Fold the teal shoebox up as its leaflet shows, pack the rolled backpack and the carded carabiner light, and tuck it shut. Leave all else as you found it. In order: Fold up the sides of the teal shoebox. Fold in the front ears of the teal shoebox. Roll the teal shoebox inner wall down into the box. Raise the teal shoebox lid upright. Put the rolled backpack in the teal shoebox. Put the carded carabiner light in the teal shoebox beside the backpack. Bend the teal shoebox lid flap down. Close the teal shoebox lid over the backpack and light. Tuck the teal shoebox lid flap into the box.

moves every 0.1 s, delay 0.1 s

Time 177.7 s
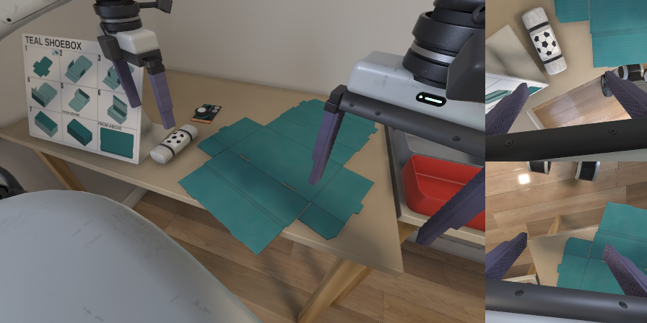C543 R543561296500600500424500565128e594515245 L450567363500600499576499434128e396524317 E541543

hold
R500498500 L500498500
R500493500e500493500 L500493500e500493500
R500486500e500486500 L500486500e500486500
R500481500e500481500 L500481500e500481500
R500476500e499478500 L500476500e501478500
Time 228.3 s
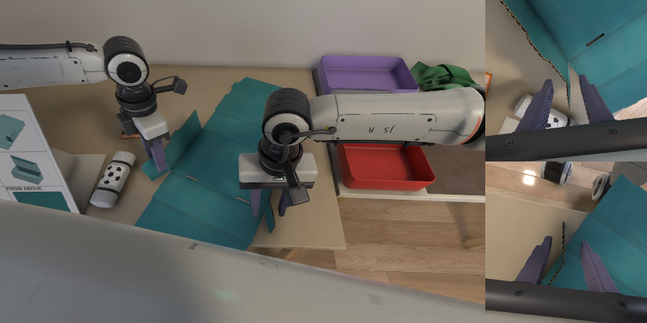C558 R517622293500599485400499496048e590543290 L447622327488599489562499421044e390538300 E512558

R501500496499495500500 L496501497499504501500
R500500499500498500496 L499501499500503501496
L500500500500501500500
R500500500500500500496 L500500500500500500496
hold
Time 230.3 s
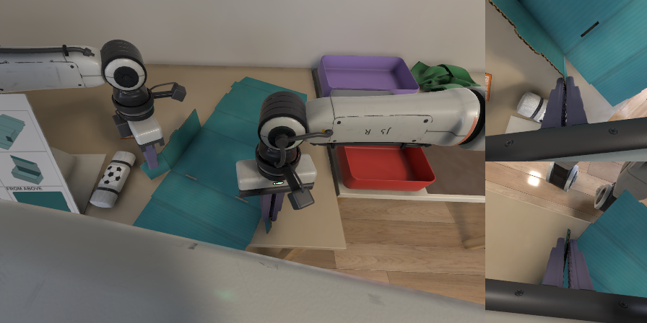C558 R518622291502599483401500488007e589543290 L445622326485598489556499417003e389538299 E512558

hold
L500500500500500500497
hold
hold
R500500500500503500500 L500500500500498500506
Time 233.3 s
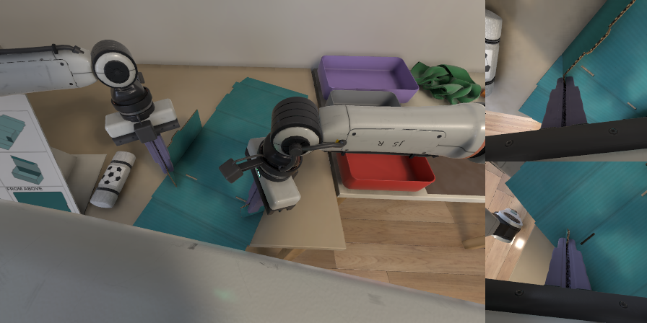C558 R507622297482598496474499596002e593548288 L455622323509598483591499541002e387540296 E512558

R502501505499518499500 L502501503501483501500
R502501504499518498500 L501501503501483502500
R502501504499517498500 L501500504501482502500
R502501504499517499500 L501501504501482501500
R503501504500518499500 L501501505501483501500
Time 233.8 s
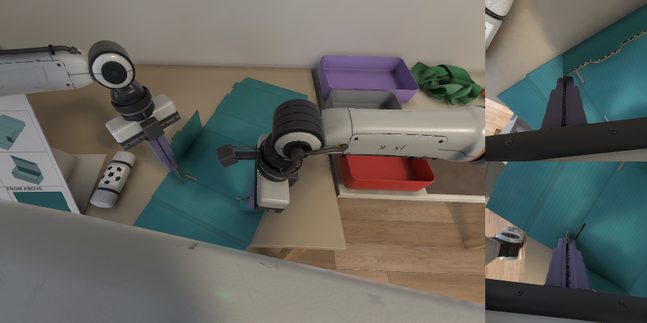C558 R507622300482598502507499600002e594549287 L458622324513598487572499569002e386540295 E512558

R503502504499518498500 L501501505500483501500
R504502504499517498500 L500502505500482502500
R504501503499517499500 L500501504501482502500
R504501503499518499500e499499501 L500501504501483502500e499497499
R504502503499518498500 L500502505500483501500e501497501
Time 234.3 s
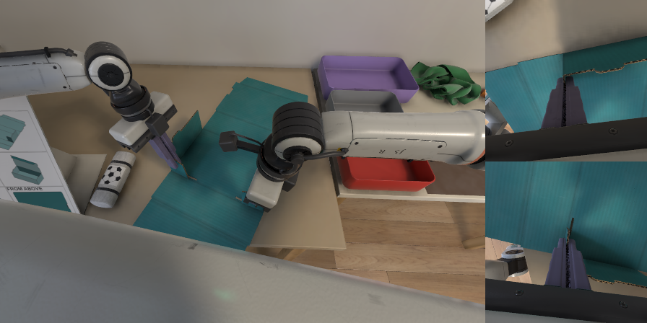C558 R508622303483598507539500592002e594550287 L459622326517598492545500589002e385540294 E512558

R504502502499517498500 L499502506500483501500
R504502502499517499500 L499502506500483501500
R505502502499517499500 L499502506500483502500
R505502503499518499500 L499502505500483502500
R505502502499518499500 L498502505500483501500
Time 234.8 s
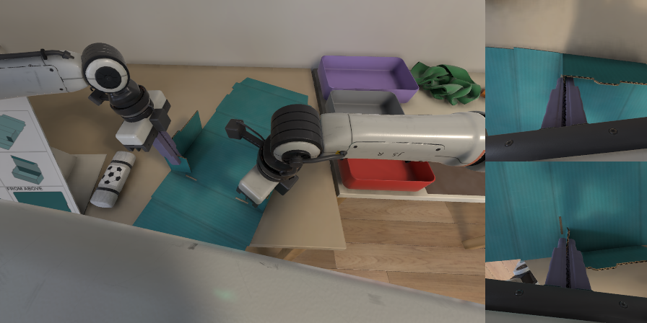C558 R509622306486598512567500574002e594551287 L460622329519598498513500599002e384540294 E512558

R505502502499517499500 L497501505500483501500
R505502501499515498500 L497502505500484502500
R505502501499513498500 L498502504500487502500
R504502500499511499500 L498502503500490502500
R504502499500509499500 L498502502500492501500
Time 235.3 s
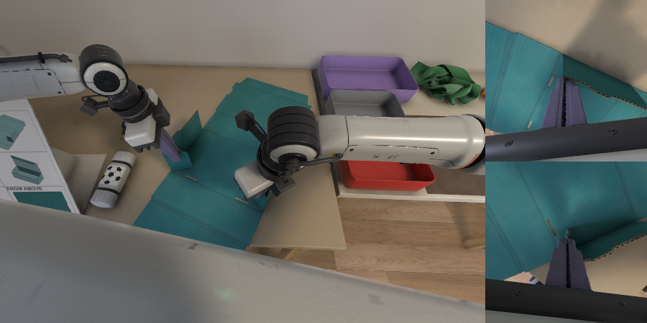C558 R511622308491598515587500550002e593552287 L460622331518598504483500598002e384540293 E512558

R503502499499506499500 L498502502500494501500
R502502499499503499500 L498502501499496501500
R502502499499502499500
hold
hold
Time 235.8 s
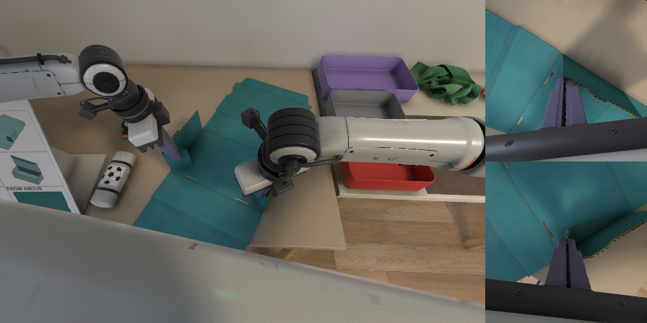C558 R512622308492598516592501540002e593553287 L460622332518598505472500596002e384540293 E512558

hold
R500502498499496499500 L499501499500503502500
R499502498499493499500 L499501498500507502500
R499502498500490499500 L499501497500511501500
R498501497500487499500 L499501497500513501500
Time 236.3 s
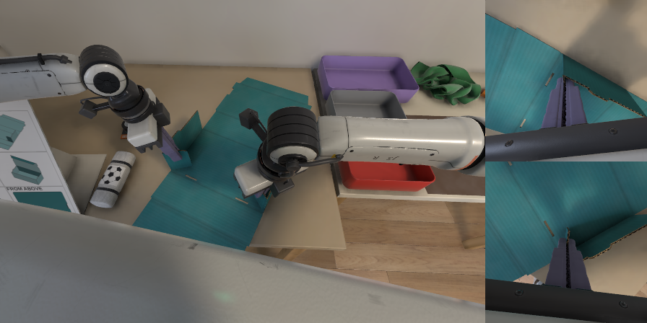C558 R512622307491598516589500546002e593553287 L460622331518598504479500598002e384540293 E512558

R498502497499484499500 L499501496500516501500
R498502496499482499500 L498501495500518501500e503497503
R498502496500482499500 L498501495500519502500e503496504
R498502496500481499500 L498501495500519502500
R498502496499481498500 L498501495500519501500
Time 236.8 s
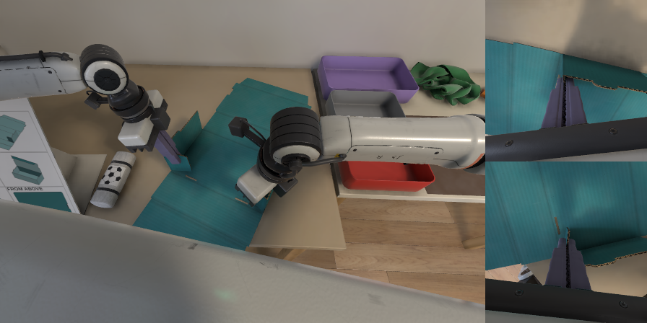C558 R509622306487598513571500571002e594551287 L460622329519598499509499600002e384539293 E512558

R499502496499481498500 L498501495500519501500
R500502495500482499500 L497501495500518501500
R500502496500484499500 L497501495500517501500
R500502496499485499500 L497502496500516501500
R500503496499485499500 L498502497500514501500
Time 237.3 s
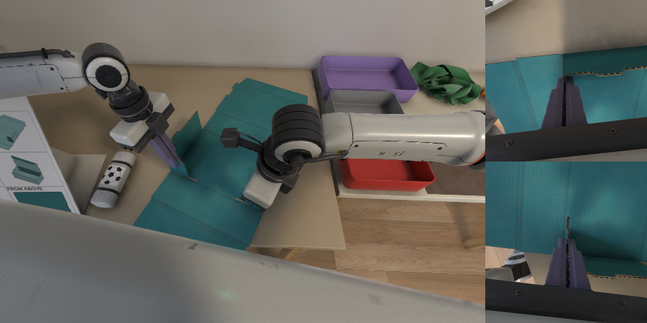C558 R508622303484598508544500590002e594550287 L459622326517598493541499591002e385540294 E512558

R501503497500488499500 L498502498500511501500
R501503498500492499500 L498501499500509501500
R501503498499494499500 L499501500500506501500
R502503499499496498524 L499501501500503501524
hold
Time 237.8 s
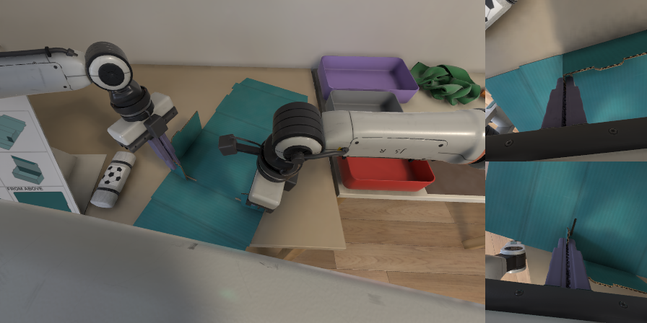C558 R507622302483598505529500596002e594549287 L458622325516598490555500583002e385540295 E512558

hold
hold
hold
hold
hold
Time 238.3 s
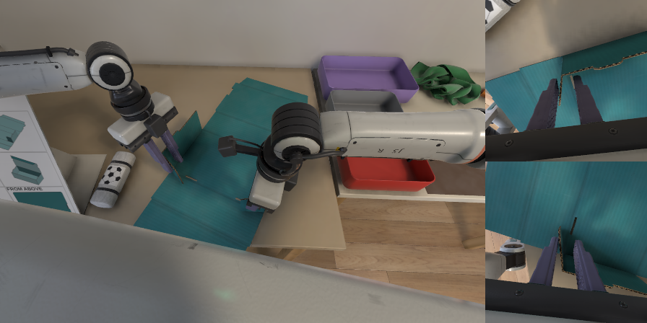C558 R508623302484599505528500596026e594549287 L458622325515598490556500583026e386540295 E512558

hold
R499495499 L500495499500502500500
R499490499500500500504 L500490499500503500503
R499486500 L499486500500502500500
R500484501500501500506 L499484500500503500500
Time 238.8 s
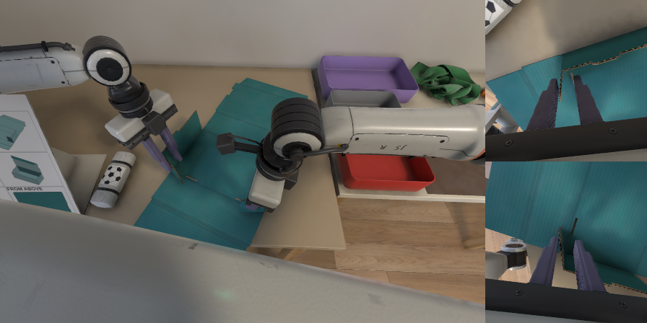C558 R508620301484599505528500596026e594548287 L458619325515598490558500582026e385539295 E512558

R500483501 L500483500500504500500
R501484500 L501484499500503500500
R501485500500501500500 L501486499500503500500e500491501
R501488501 L500489499e501493501
R500493501 L500494500500501500500
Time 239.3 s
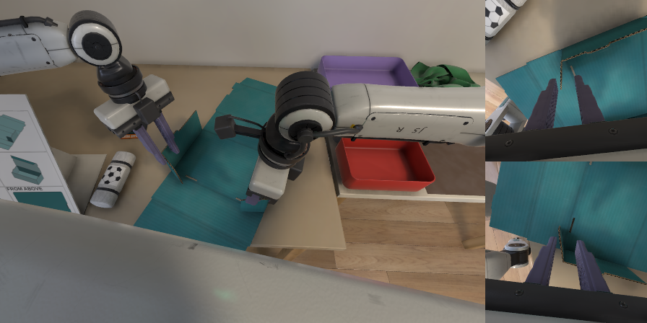C558 R508611302484599505530500596032e594544288 L458610325514598489563500578029e385536294 E512558

hold
L500500500
hold
R500501499500500500507 L500500501500500500504
R497501498 L502500503500499500500
R494501498500501499518 L505500505500497500513
R489500496500502497500 L510499509500495500500
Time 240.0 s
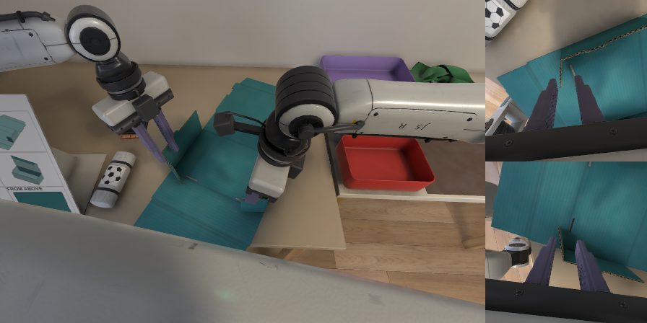C558 R507610301484599505529500596032e594543288 L458610326514598489562500578029e385535295 E512558

R484500494500503496534 L514499513501494500514
R479500491500504495500e468493512 L518499518501492500500
R476499489500505494518 L521499521501490500514
R476499489500505493500 L520499522501489500500
R478500489499505494515 L518500522501490499509
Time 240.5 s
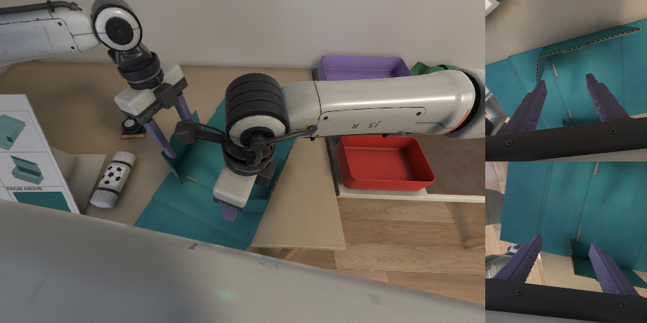C558 R498610297493600506536497593088e579540294 L467609334515598492551499586071e393536302 E512558

R480502489499505495500 L516501525501494499500
R480504488500504496507 L515504529500498500509
R479508486 L514509531500500500500e524501515
R478512484500500500508 L513514531501500500509
R478516483 L513517530
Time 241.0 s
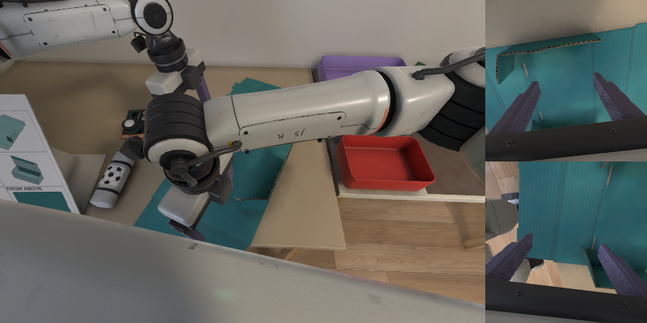C558 R486612291502600505542494590110e560540296 L476611348516598493543500590089e404536310 E512558

R480518484500500500508 L513519527501500500509
R484521487 L509521522
R488522489 L506521517
R493513494e495516496 L503514510
R498504498e501519496
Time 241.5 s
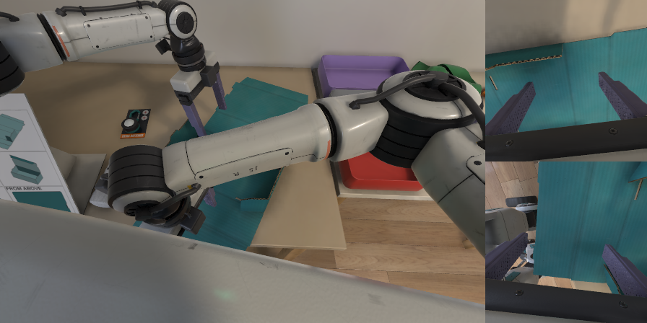C558 R476622283503600505542494590126e548546294 L482621362516598493542499591107e418542316 E512558

Re503519496 L500500500501500500503
R500507500e503521495 L500507500
R499516500e501520494 L500517502
R500521499 L500523501
R500520499 L500522500
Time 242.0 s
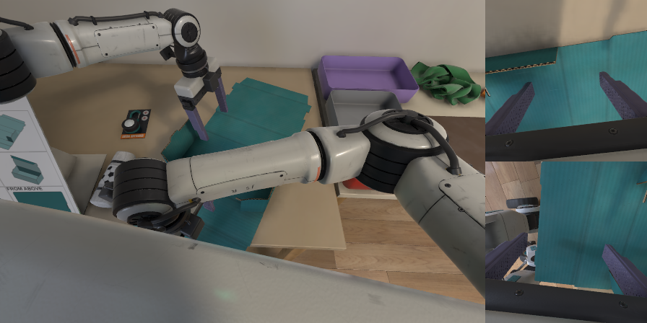C558 R475627282502600505542494590126e549557291 L482626363516599494542499591110e419544316 E512558

R500515499 L500517499
R500510500 L500512499
R501506500 L500507500
hold
R500500500
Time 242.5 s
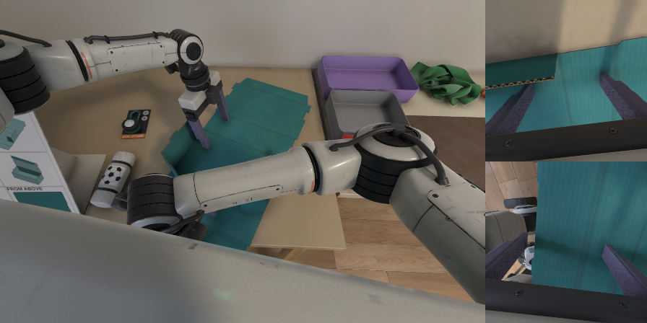C558 R476635282503600505542494590126e549561290 L482635363516598494543498590110e421549316 E512558

hold
L500500500
L500503500
L500508500
L500511500
L500514500
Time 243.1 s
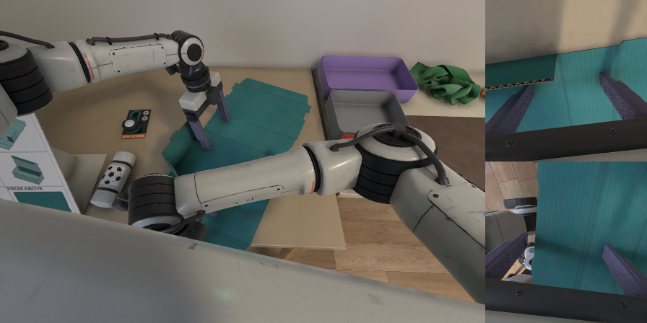C558 R476635282502600505542494590126e549561290 L482636363516599494542499591110e421549316 E512558

L500515500
hold
hold
L500514500
L500513500
L500512500
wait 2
R500503502
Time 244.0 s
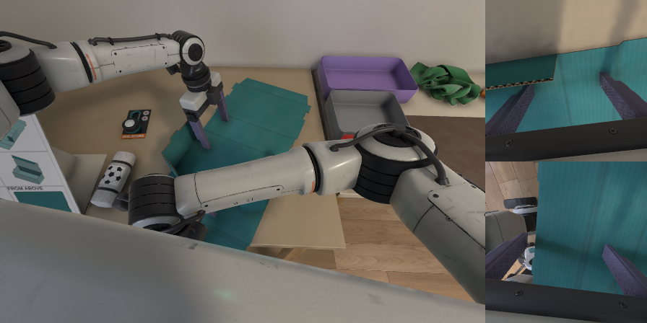C558 R476635282502600505542494590126e549561291 L482636364515599494542499591110e422549316 E512558

R501505503 L500511500
R501505503
R501505504 L500512500
R502504505
R502502506
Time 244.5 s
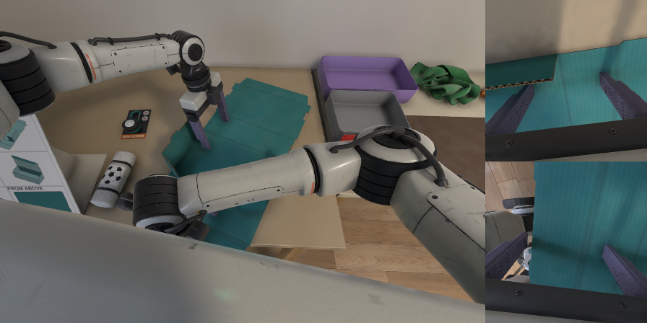C558 R476637283502600505542494590126e549562291 L482636364516599493542499591110e422549316 E512558

R502501506
R502500505
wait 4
R500501502
R500501503
hold
hold
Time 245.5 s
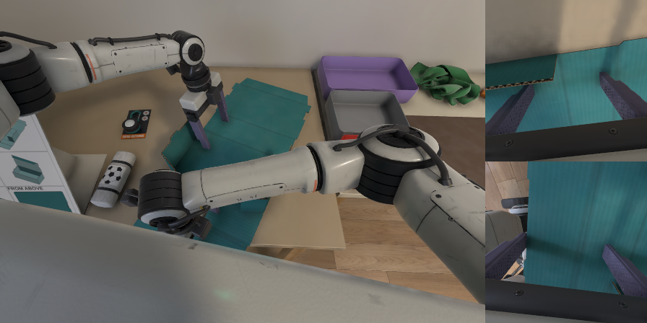C558 R477637285502600505542494591127e550561291 L482636364516599494542499591110e422549316 E512558

R501501504
R502501505
R502500505
R502497504
R501494504
R501492504
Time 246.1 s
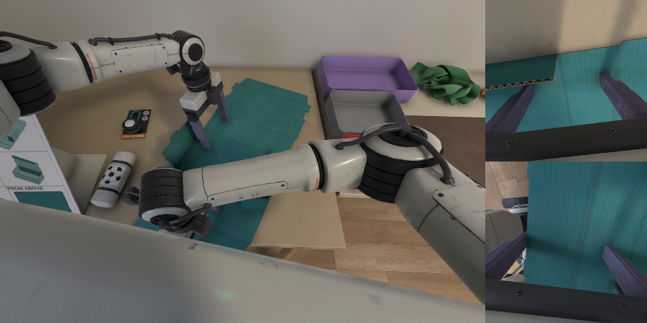C558 R477636285502600505542495591127e551561291 L482636364516599494542499591110e422549316 E512558

R502490504
R502488505
R502486506
R503484507
R503483508
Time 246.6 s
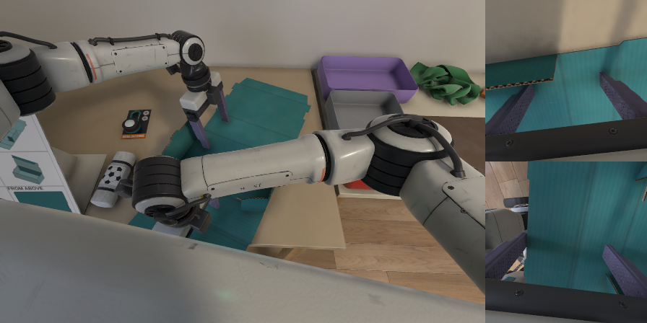C558 R478629286502600505542495591127e552558292 L482636364516599494542499591110e422549316 E512558

R503482509502500499500
R503482510
R504481512502501499500
R504481513502501499500
R504481513503501499500
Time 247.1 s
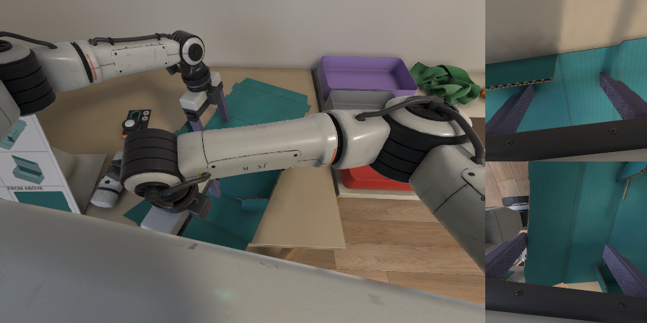C558 R479619289503600506542493591127e553553294 L482636364516599494542499591110e422549316 E512558

R505482514
R506483515502500499500
R506485516503500499500
R506487515
R505490513502501499500
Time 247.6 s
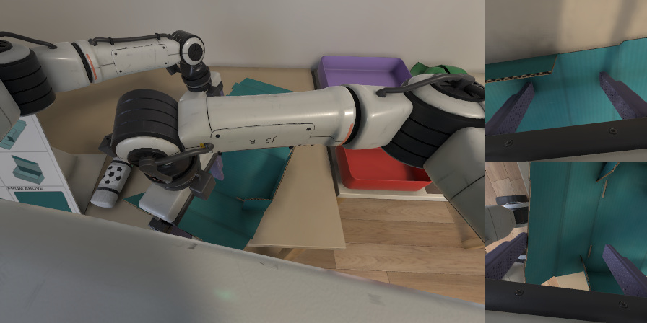C558 R482609295504599509541490591127e555547295 L482636364516599494542499591110e422549316 E512558

R505493511
R503497509
hold
hold
hold
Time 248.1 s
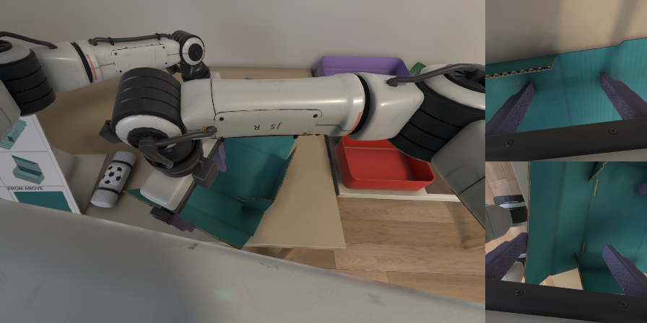C558 R483606298504599510542489590127e556544296 L482636364516599494542499591110e422549316 E512558

R504497507502500499500
R506493510503500498500
R508492514
R508491517
R509491519e508490501
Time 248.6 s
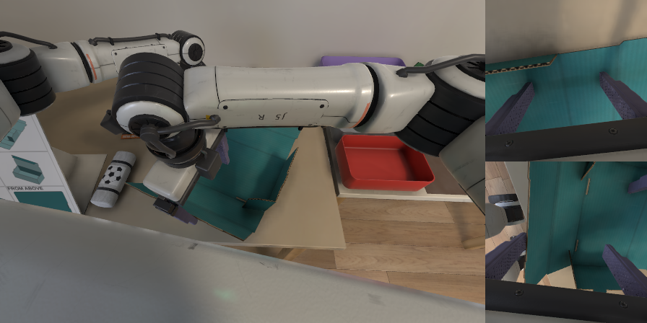C558 R485603301505599512542487590127e557542296 L482636364516599494542499591110e422549316 E512558

R509491519501500499483e508490501
R508494518e506491501
R506496515501500500467e504494501 L500513499
R506497514e505498500 Le498506498
R506499514500500500474 L500512499
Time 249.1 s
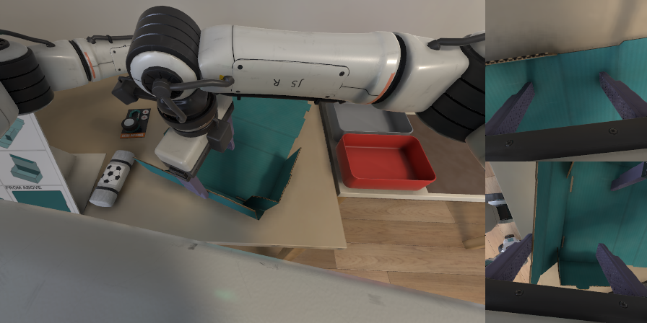C558 R489597309506599513541486590094e561536297 L482634364516599494542499591110e422548317 E512558

R505500514
R505502513500501500486
R504502512 L500513499
R503504511500500500486
R504505511
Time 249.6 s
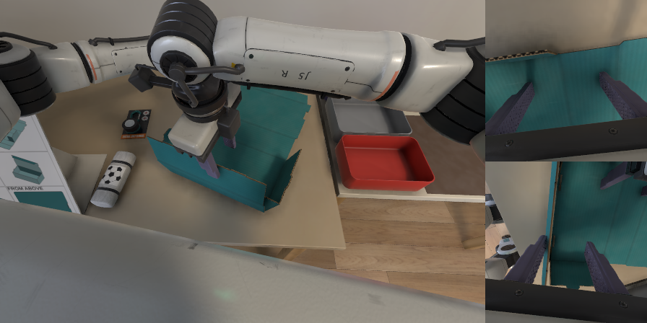C558 R491599316505599513542486590054e563538297 L482636364516599494542499591110e422550316 E512558

R505505511
R506504513
R506504514
R505503512
R504503510501500499500
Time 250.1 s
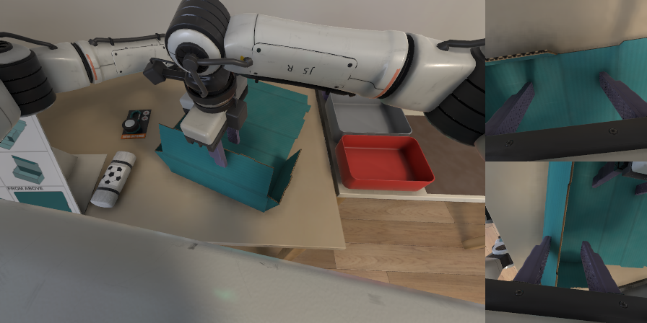C558 R494600321505599512542487590050e564538297 L482636364516599494542499591110e422550316 E512558

R503503509
R502504507
R501503505500500500500
hold
hold
